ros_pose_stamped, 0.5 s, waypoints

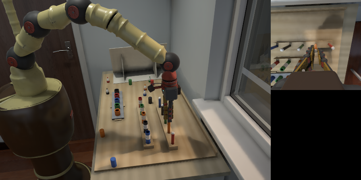R 723 -267 132, 1 0 -100, 0 -100 0, 12. Base. Camera 526 -1025 732, 6 87 -49, 99 -10 -7
pose: {position: {x: 0.7234, y: -0.2669, z: 0.1320}, orientation: {x: -1.000, y: 0.002, z: -0.003, w: 0.001}}
gripper: {position: 0.0117}
base: {forward: 0.0000, left: 0.0000, turn_left: 0.000}

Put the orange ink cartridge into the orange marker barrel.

pose: {position: {x: 0.6950, y: -0.2387, z: 0.1973}, orientation: {x: -1.000, y: 0.002, z: -0.002, w: 0.001}}
gripper: {position: 0.0071}
base: {forward: 0.0002, left: -0.0001, turn_left: 0.000}
